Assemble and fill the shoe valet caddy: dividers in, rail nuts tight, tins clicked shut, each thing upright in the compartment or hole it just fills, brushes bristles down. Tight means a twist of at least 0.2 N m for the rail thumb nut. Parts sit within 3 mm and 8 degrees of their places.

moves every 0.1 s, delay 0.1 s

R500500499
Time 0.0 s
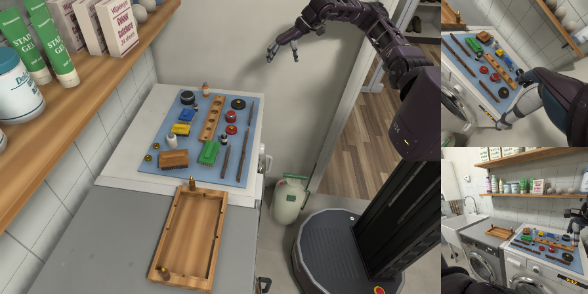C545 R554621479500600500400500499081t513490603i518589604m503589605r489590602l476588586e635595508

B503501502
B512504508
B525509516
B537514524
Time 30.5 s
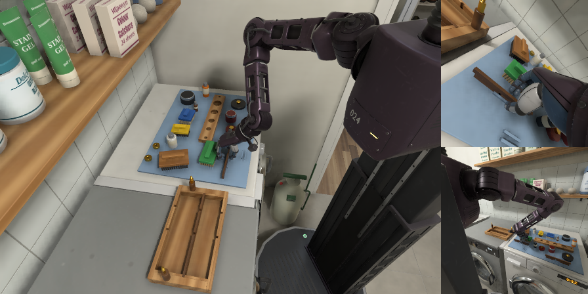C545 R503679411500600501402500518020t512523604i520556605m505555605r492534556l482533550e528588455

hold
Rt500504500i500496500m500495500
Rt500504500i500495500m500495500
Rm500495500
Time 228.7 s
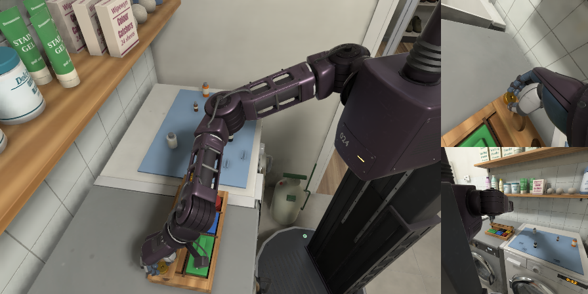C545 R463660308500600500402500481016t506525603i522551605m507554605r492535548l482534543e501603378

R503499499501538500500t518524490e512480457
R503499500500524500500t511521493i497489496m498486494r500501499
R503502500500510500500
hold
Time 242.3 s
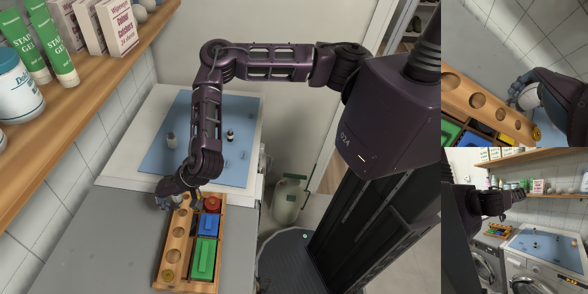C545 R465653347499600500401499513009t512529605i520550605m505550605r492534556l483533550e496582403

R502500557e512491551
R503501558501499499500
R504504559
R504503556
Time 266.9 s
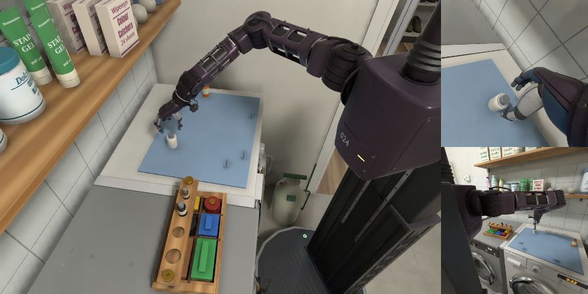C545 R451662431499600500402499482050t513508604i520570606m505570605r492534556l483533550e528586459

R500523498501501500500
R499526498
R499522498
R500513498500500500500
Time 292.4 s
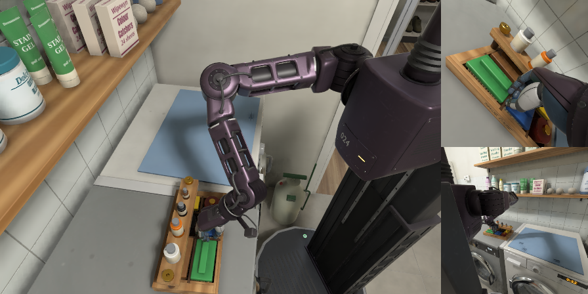C545 R491672333500600500400500490010t513528605i520550605m505550605r492534556l483533550e496588387

hold
hold
hold
hold
R501486500t500494499i500506500m500506500
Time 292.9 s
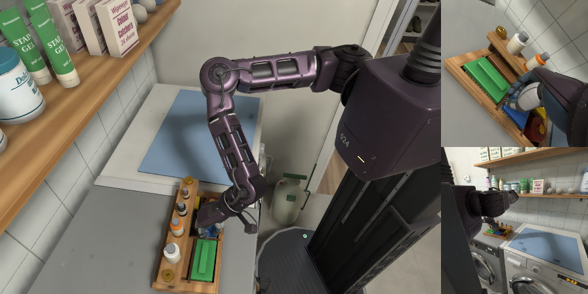C545 R491670334500600500400500490010t513528605i520550605m505550605r492534556l483533550e496586388

R501472501t500485499i500515500m500515500
R499462505500497500500t500486500e500469513
R496457509500494500500e501463522
R494455515501491500500e504461530
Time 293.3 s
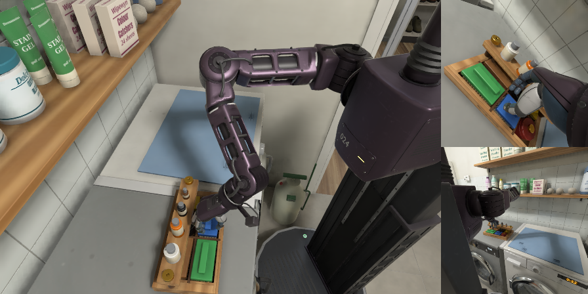C545 R491662334500600500401500490028t513519604i520560605m505560605r492534556l483533550e496579391

R493456520501489500500e507463539
R493459522500488500500e510468543
R492464521500489500500e512473540
R494473515500492500500e511480530
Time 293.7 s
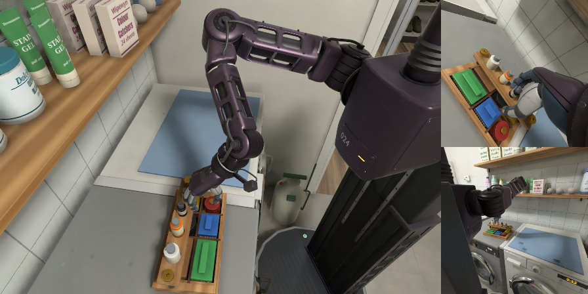C545 R487642342500600500403500474040t513513605i520565605m505565605r492534556l483533550e499564406

R496481509500494500500
R499490504
R499494503501498500500
hold
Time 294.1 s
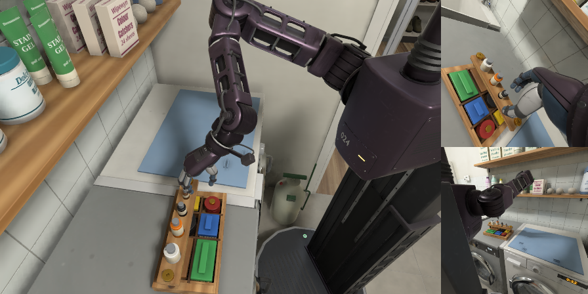C545 R485634347500600500406499466040t513513605i520565605m505565605r492534556l483533550e502558415

R501499500500500500500
R501500499
hold
hold
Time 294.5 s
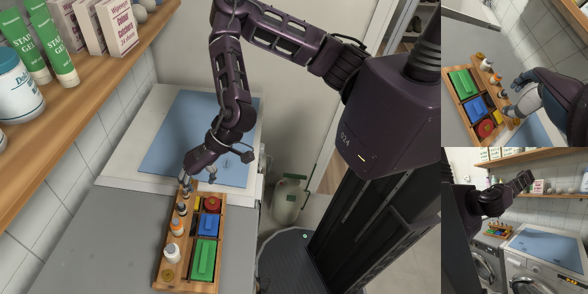C545 R485633348500600500406500465040t513513605i520565605m505565605r492534556l483533550e503557416

hold
hold
hold
hold
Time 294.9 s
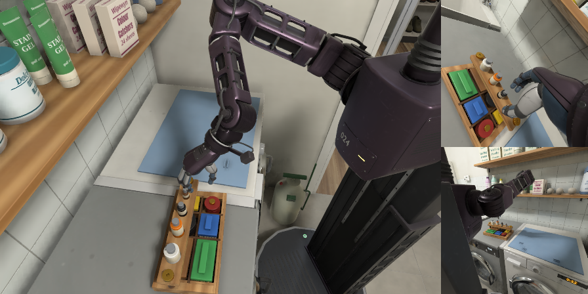C545 R485633348500600500406500465040t513513605i520565605m505565605r492534556l483533550e503557416

hold
hold
hold
hold
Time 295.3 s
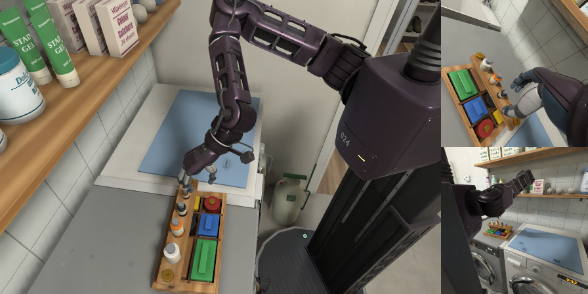C545 R485633348500600500406500465040t513513605i520565605m505565605r492534556l483533550e503557416

done
